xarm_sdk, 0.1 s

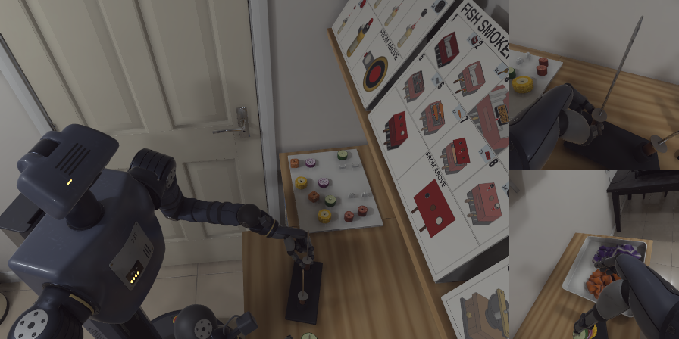R 540 -147 1177, 57 51 -64, 44 -85 -28, 96, tips 15 -12 123, 21 106 124, 4 106 125, -13 107 122, -28 104 102. L 486 241 917, 52 -57 -64, -75 -66 -2, 3, tips 16 -34 124, 16 -59 126, 7 -45 63, -10 -43 56, -22 -42 51. Base. Camera 594 -372 1967, -25 65 -72, 96 28 -8
right.set_servo_cartesian([540.2, -147.4, 1176.8, -156.2, -45.5, 10.2])
right.set_gripper_position(850)
right.move_thumb(14.9, -12.0, 123.1)
right.move_index(21.1, 105.6, 124.2)
right.move_middle(3.9, 106.2, 125.3)
right.move_ring(-12.5, 106.7, 121.6)
right.move_little(-28.2, 104.4, 102.2)
left.set_servo_cartesian([486.1, 241.1, 917.5, -178.4, -49.9, -49.7])
left.set_gripper_position(26)
left.move_thumb(15.8, -34.3, 123.8)
left.move_index(15.7, -59.3, 125.5)
left.move_middle(6.9, -45.0, 62.8)
left.move_ring(-10.1, -43.2, 55.9)
left.move_little(-22.0, -41.8, 51.0)
base.move(0.0, 0.0, 0.0)

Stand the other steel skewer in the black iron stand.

right.set_servo_cartesian([540.1, -147.3, 1176.8, -156.3, -45.5, 10.2])
left.set_servo_cartesian([485.3, 240.7, 915.8, -178.4, -49.9, -49.7])
left.set_gripper_position(1)
left.move_thumb(18.3, -50.7, 117.8)
left.move_index(18.6, -42.2, 119.4)
left.move_middle(6.9, -44.5, 63.0)
left.move_ring(-10.4, -42.6, 56.0)
left.move_little(-21.6, -41.8, 51.2)
